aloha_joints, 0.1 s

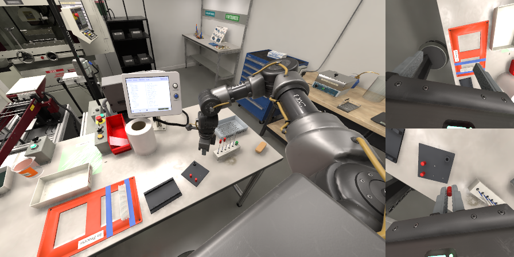R joints 96 45 -117 111 -67 -4 -72, 470 -319 147, 1 0 -100, 73 -68 0, 11. L joints 140 55 -135 123 -75 22 -150, 421 402 348, 1 -1 -100, 87 -50 1, 110. Torso joints 920. Base. Camera 121 -42 721, 62 -37 -69, -51 -86 0
[2.448, 0.961, -2.349, 2.141, -1.301, 0.379, -2.619, 1.00, 1.680, 0.779, -2.036, 1.943, -1.173, -0.072, -1.262, 0.10, 0.920, 0.000, 0.000, 0.000]

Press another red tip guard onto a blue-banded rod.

[2.448, 0.961, -2.349, 2.140, -1.301, 0.379, -2.620, 1.00, 1.786, 0.899, -2.036, 1.906, -1.250, 0.033, -1.427, 0.00, 0.920, 0.000, 0.000, 0.000]
